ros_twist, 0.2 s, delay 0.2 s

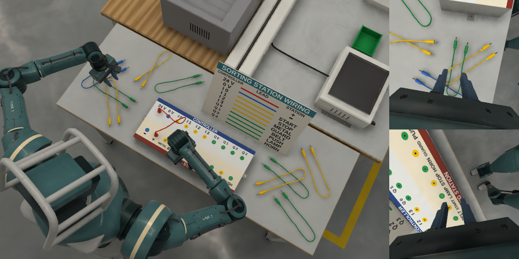R 353 -151 118, -3 -10 -99, -96 29 0, 30. L 492 284 120, -2 -20 -98, -99 15 -1, 31. Base. Camera 111 -325 1511, 25 13 -96, 49 -87 1

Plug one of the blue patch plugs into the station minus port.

right_twist: {linear: {x: 0.000, y: 0.000, z: 0.000}, angular: {x: 0.00, y: 0.00, z: 0.00}}
right_gripper: {position: 0.030}
left_twist: {linear: {x: 0.046, y: 0.014, z: -0.032}, angular: {x: -0.33, y: -0.02, z: 0.61}}
left_gripper: {position: 0.031}
cmd_vel: {linear: {x: 0.000, y: 0.000}, angular: {z: 0.00}}
